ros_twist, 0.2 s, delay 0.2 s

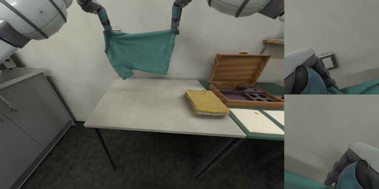R 970 -154 443, 33 -6 -94, 93 -14 34, 0, tips 21 46 154, 31 65 156, 6 63 154. L 966 245 429, 36 -23 -90, -93 -18 -33, 0, tips 19 -46 154, 30 -62 155, 4 -61 155. Base. Head 3 35. Camera 266 4 443, 82 4 -57, 5 -100 0

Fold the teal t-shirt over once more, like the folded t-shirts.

right_twist: {linear: {x: 0.079, y: -0.005, z: 0.004}, angular: {x: -0.03, y: -0.11, z: 0.00}}
right_gripper: {position: 0.000}
right_thumb: {thumb_x: 0.000, thumb_y: 0.000, thumb_z: 0.000}
right_index: {index_x: 0.000, index_y: 0.000, index_z: 0.000}
right_middle: {middle_x: 0.000, middle_y: 0.000, middle_z: 0.000}
left_twist: {linear: {x: 0.082, y: -0.008, z: -0.029}, angular: {x: 0.03, y: -0.09, z: 0.03}}
left_gripper: {position: 0.000}
left_thumb: {thumb_x: 0.000, thumb_y: 0.000, thumb_z: 0.000}
left_index: {index_x: 0.000, index_y: 0.000, index_z: 0.000}
left_middle: {middle_x: 0.000, middle_y: 0.000, middle_z: 0.000}
cmd_vel: {linear: {x: 0.000, y: 0.000}, angular: {z: 0.00}}
head: {pan: 0.00, tilt: 0.00}
